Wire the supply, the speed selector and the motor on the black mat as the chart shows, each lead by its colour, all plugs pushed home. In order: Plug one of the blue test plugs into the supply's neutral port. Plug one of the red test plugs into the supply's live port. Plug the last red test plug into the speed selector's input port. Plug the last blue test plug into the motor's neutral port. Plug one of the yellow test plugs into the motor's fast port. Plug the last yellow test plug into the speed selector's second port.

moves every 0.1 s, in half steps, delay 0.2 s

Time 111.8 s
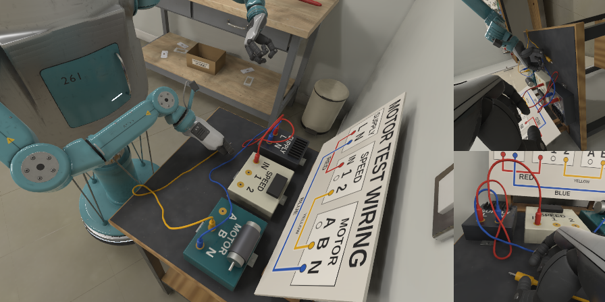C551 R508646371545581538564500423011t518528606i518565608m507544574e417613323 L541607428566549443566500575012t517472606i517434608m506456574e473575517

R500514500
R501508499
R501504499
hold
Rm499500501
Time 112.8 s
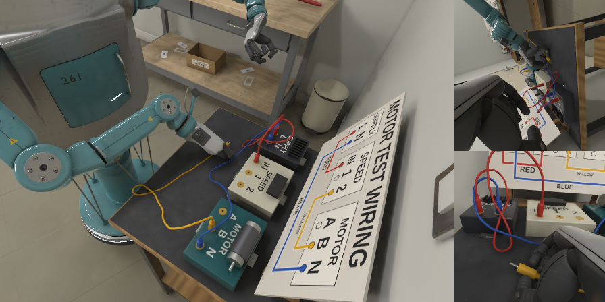C551 R508649371545581538564500423006t518532606i518561608m506544574e416614324 L541607428566549443566500575012t517472606i517434608m506456574e473575517

Rt499497500i500495500
R500500500t500498500i499500500
R501496501t500504498i501497498m500500499
R501492501t501510496i502493495m500500497
R500484500t501513494i502489493
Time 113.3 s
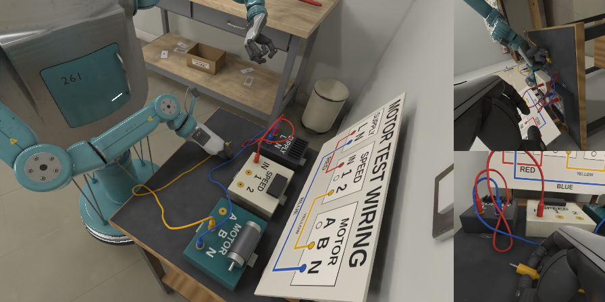C551 R508649371545581538564500423004t518532606i518558608m506544574e416614324 L541607428566549443566500575012t517472606i517434608m506456574e473575517

R500478500t501507497i501493496m500500497e507486493
R500472500t501504499i501495499m500500497
R500470500m500500497
R500474500i501495498m500500497
R500480500t500504498m500500497
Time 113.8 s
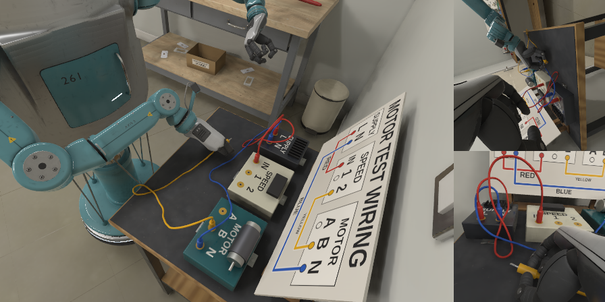C551 R508643371546581538564500423001t518534606i519557607m507544570e418611322 L541607428566549443566500575012t517472606i517434608m506456574e473575517

R500490500
Rm500500497
hold
hold
R501490501493496501500t501505498i501494497m500501498e510482496
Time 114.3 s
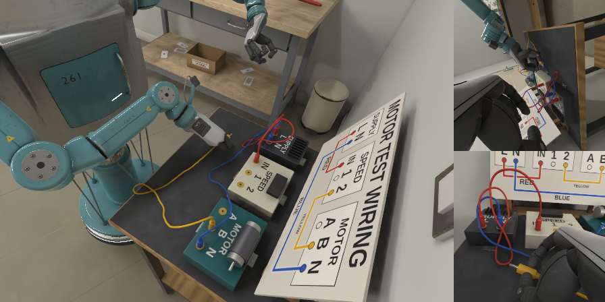C551 R508640371545581538564500423001t518534606i519557608m507544565e418610322 L541607428566549443566500575012t517472606i517434608m506456574e473575517

R501476501486492502500e522460491
R503456503474486505500t500507497i501493496e533438489
R503440503464480508500e537428493
R501434499457476509500t501507497i502492496e533426497
R499436490454474509500i501493497e526428495
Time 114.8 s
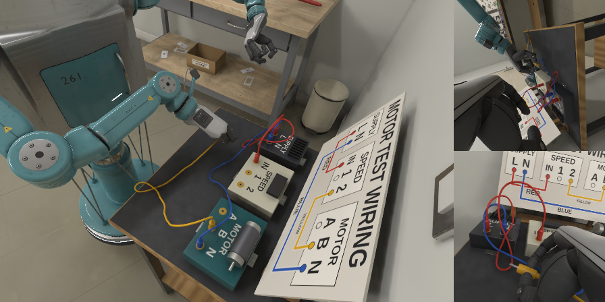C551 R509632371539588526572489431001t517534606i519556608m507545563e424599320 L541607428566549443566500575012t517472606i517434608m506456574e473575517

R495444480453474508500e517432489
R493450474453474508500e509436486
R493450471454474509500e506438489
R496448471456476508500e503438489
R497448470456476508500e501448489
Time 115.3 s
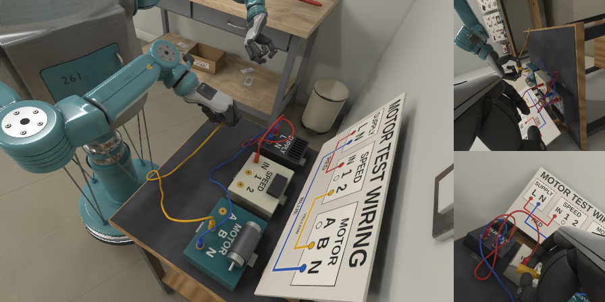C551 R507617365529595494587471460001t518534606i519556608m507545563e428580318 L541607428566549443566500575012t517472606i517434608m506456574e473575517

R496452471454474509500
R500460470454474509500
R506472468453474508500
R512492462453474508500
R516506455454476509500
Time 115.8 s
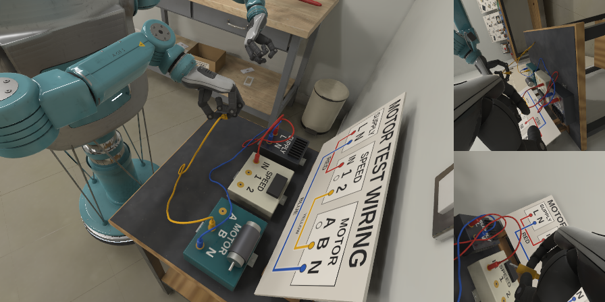C551 R507605355528586457595469500001t518534606i519556608m507545563e428567315 L541607428566549443566500575012t517472606i517434608m506456574e473575517

R522514453456476508500
R522520453454474506500e492482491
R522520450453474508500e492482491
R521518451456474508500e493486493
R520524457459476508500e496494496
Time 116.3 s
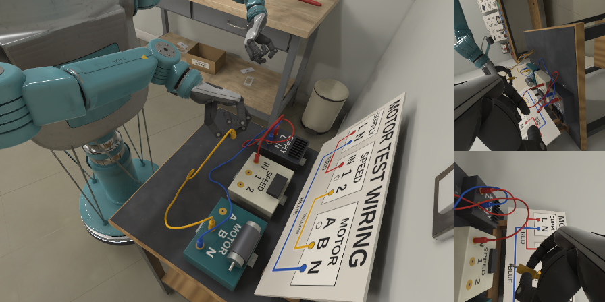C551 R513608341536564432593483533001t518534606i519556608m507545563e426562313 L541607428566549443566500575012t517472606i517434608m506456574e473575517

R520536463463480507500e500504500
R518556472474486505500e506526503
R515574484486490502500e508542506
R510572491
R506554495e503546503
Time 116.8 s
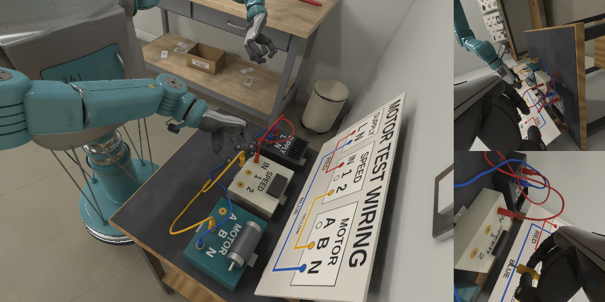C551 R518620333543548424588498548001t518534606i519556608m507545563e426566313 L541607428566549443566500575012t517472606i517434608m506456574e473575517

R501536499500500500500e500536503
R500522500
hold
hold
hold
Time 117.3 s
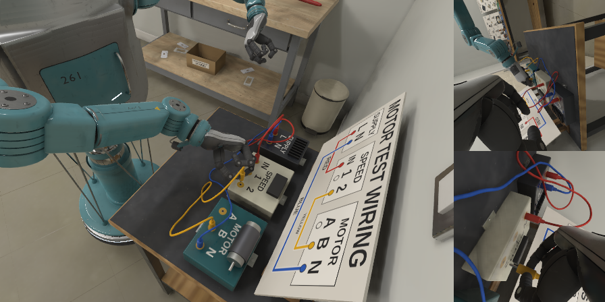C551 R519629332544547423587498549001t518534606i519556608m507545563e427574314 L541607428566549443566500575012t517472606i517434608m506456574e473575517

R501504499
R502508496
R500510497
R500510500e497518497
R500508500e496522496
R499506499e496520496
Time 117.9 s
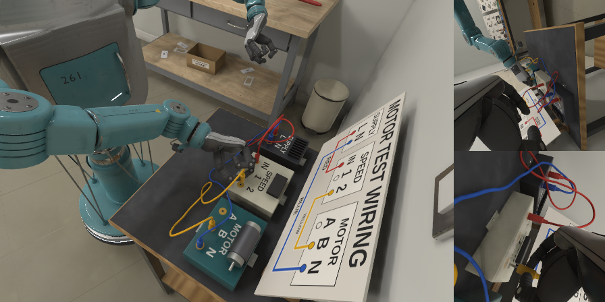C551 R519631332544547424587498549001t518534606i519556608m507545563e426576314 L541607428566549443566500575012t517472606i517434608m506456574e473575517

R500506500
R500506500
R500504500
R500504500
Rt501508496i502491495
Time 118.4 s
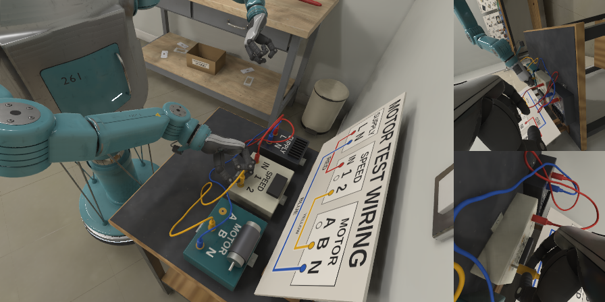C551 R519632332544547423587498549001t518534606i519556608m507545563e426579313 L541607428566549443566500575012t517472606i517434608m506456574e473575517

Rt501510495i502490494
Rt501512494i502488493
R499508501t502513494i503487492
R499516501t502514492i502485490
R497522500
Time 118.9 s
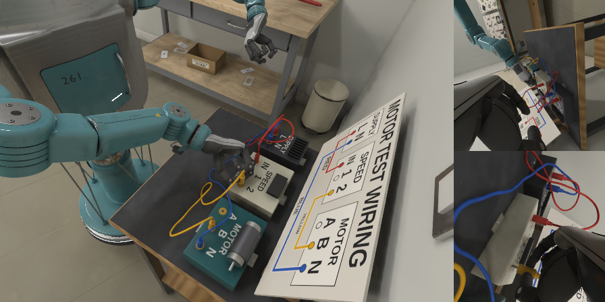C551 R519633332544547423587498549001t517535606i520556608m507545563e426579314 L541607428566549443566500575012t517472606i517434608m506456574e473575517

R499522499
R497526500t503514493
R497526500
R497522500
R497518500
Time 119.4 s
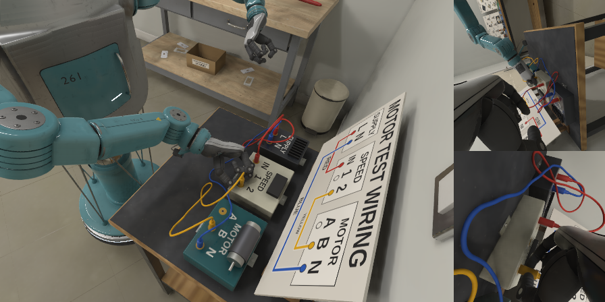C551 R519635332544547423587497549001t515535606i519556608m507545563e426582314 L540607428566549443566500575012t517472606i517434608m506456574e473575517

R499512501
R500504500
hold
hold
Rt503511495i502489494
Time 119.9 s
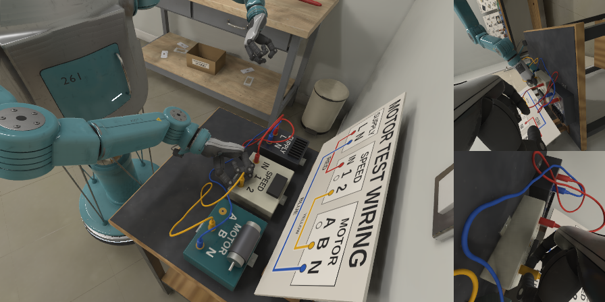C551 R519635332544547424587498549001t516535606i519556608m507545563e426581314 L541607428566549443566500575012t517472606i517434608m506456574e473575517

Rt501504498i501496498
R499506501t499500500i499500500
Rt499499500i498501500
Rt500497501i499502500
Rt500497500i499502499
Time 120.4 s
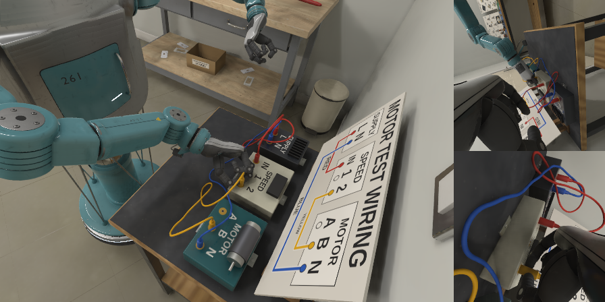C551 R519635332544547424587498549002t515534606i519558609m507545563e426581314 L541607428566549443566500575012t517472606i517434608m506456574e473575517

Rt501494500i499507499m500500502
Rt501492500i499509499m500499506
Rt501495501i499507500
Rt501499500i499503500m500500506
Rm500500506
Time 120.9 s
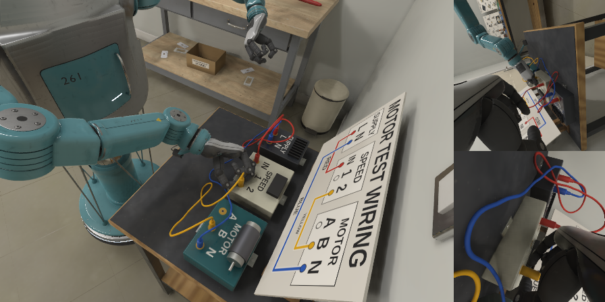C551 R519636332544547423587498549015t516526606i518567608m507544568e426582314 L541607428566549443566500575012t517472606i517434608m506456574e473575517

R499496501
R495492507
R488482516
R479470527
R464452535e500466494
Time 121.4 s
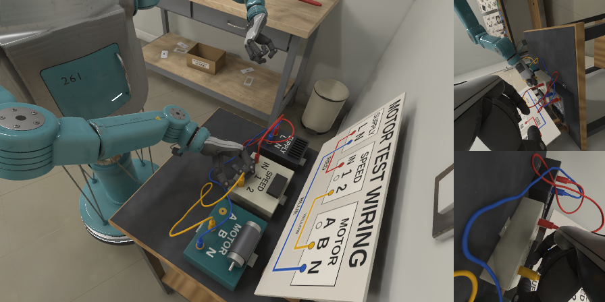C551 R517634334544547424587498549014t517527606i517567608m507544574e426581314 L541607428566549443566500575012t517472606i517434608m506456574e473575517

R449438539m500500501e496454487
R425428539e488452478
R406424540e484452477
R402424535e484452482
R411428530e488456490
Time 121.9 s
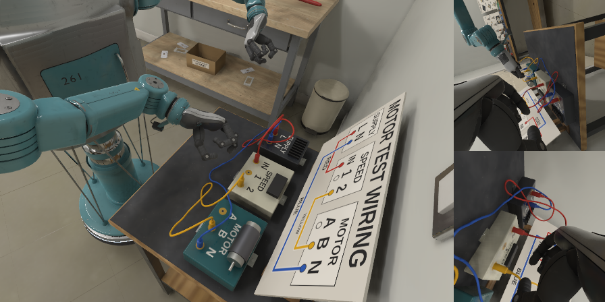C551 R498615345544547424587498549014t517527606i517567608m507544574e423569309 L541607428566549443566500575012t517472606i517434608m506456574e473575517

R434446525
R457468518
R478484512
hold
hold
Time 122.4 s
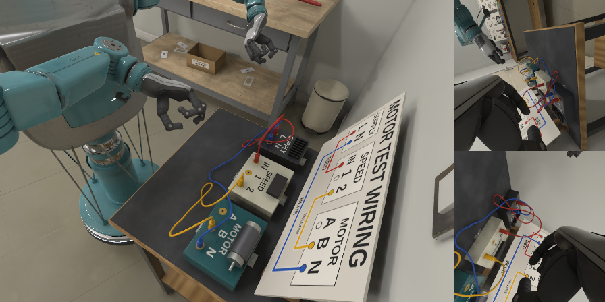C551 R485605350544547424587498549014t517527606i517567608m507544574e421562308 L541607428566549443566500575012t517472606i517434608m506456574e473575517

hold
hold
hold
hold
hold
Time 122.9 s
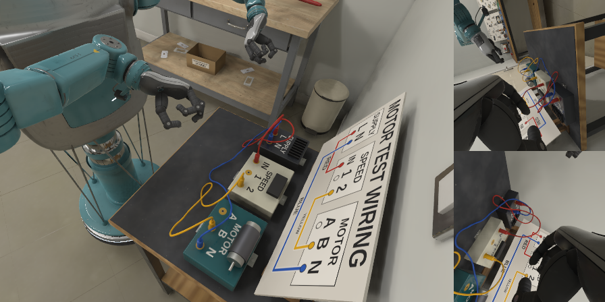C551 R485605350544547423587498549014t517527606i517567608m507544574e422562308 L541607428566549443566500575012t517472606i517434608m506456574e473575517

hold
hold
hold
hold
hold
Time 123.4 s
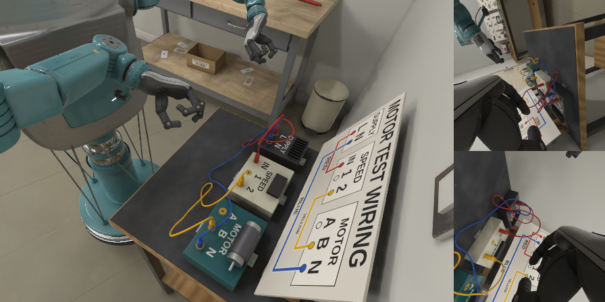C551 R485605350544547423587498549014t517527606i517567608m507544574e422562308 L541607428566549443566500575012t517472606i517434608m506456574e473575517

done
